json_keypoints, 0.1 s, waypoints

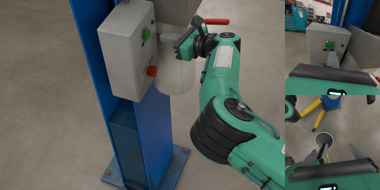R 377 -331 1487, 0 0 -100, 0 -100 0, 110. L 731 -211 1341, 95 -21 -21, -21 -98 0, 0. Camera 381 551 2041, 34 -57 -75, -91 -41 -10
{"right": {"points": [377.2, -331.5, 1607.3, 377.1, -266.3, 1487.4, 377.0, -396.3, 1487.2]}, "left": {"points": [616.3, -185.8, 1367.1, 728.8, -220.5, 1341.4, 733.0, -200.9, 1341.3]}}

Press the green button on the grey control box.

{"right": {"points": [376.6, -331.8, 1607.3, 376.5, -266.6, 1487.4, 376.5, -396.6, 1487.3]}, "left": {"points": [653.7, -184.9, 1365.7, 766.2, -219.2, 1339.6, 770.3, -199.6, 1339.4]}}
